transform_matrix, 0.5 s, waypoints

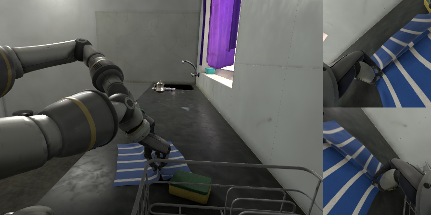R 761 103 849, 0 0 -100, 96 29 0, 0, tips 14 34 103, 15 46 103, 5 38 53, -9 35 47, -18 35 43. L 704 289 848, 0 0 -100, -96 -29 0, 0, tips 14 -34 102, 14 -46 103, 5 -38 52, -9 -36 47, -18 -35 43. Camera 799 -380 1141, -6 97 -24, 100 7 2
right matrix: -0.286 0.958 0.003 0.761 0.958 0.286 -0.002 0.103 -0.003 0.002 -1.000 0.849; gripper: 0.000; thumb: 0.014 0.034 0.103; index: 0.015 0.046 0.103; middle: 0.005 0.038 0.053; ring: -0.009 0.035 0.047; little: -0.018 0.035 0.043
left matrix: 0.287 -0.958 0.000 0.704 -0.958 -0.287 -0.003 0.289 0.003 0.001 -1.000 0.848; gripper: 0.000; thumb: 0.014 -0.034 0.102; index: 0.014 -0.046 0.103; middle: 0.005 -0.038 0.052; ring: -0.009 -0.036 0.047; little: -0.018 -0.035 0.043

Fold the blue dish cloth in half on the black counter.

right matrix: -0.398 0.917 0.005 0.775 0.917 0.398 -0.001 0.119 -0.003 0.004 -1.000 0.923; thumb: 0.014 0.044 0.100; index: 0.016 0.036 0.100
left matrix: 0.400 -0.916 -0.001 0.695 -0.916 -0.401 0.003 0.298 -0.003 0.000 -1.000 0.922; thumb: 0.014 -0.042 0.099; index: 0.015 -0.039 0.100; middle: 0.005 -0.038 0.053; little: -0.018 -0.035 0.042
